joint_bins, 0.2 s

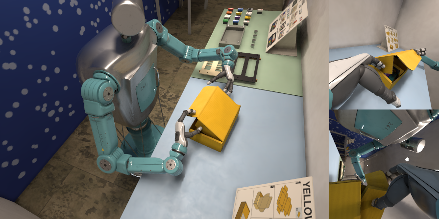R joints 16 28 -9 102 135 -71 -133, 436 -109 921, 49 86 -13, -58 43 69, 65, tips 15 6 124, 20 87 125, 4 85 125. L joints 36 32 -13 94 97 -84 7, 470 147 889, -51 -68 -53, -80 60 0, 96, tips 15 12 123, 21 -97 126, 4 -106 125. Torso joints 227. Base. Camera 577 -598 1590, -33 57 -75, 91 39 -11

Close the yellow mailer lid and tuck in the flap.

127 127 128 126 127 125 121 170 128 128 128 128 128 128 128 128 128 126 128 128 128 128 128 127 255 128 128 128 128 128 128 128 128 128 128 128 128 128
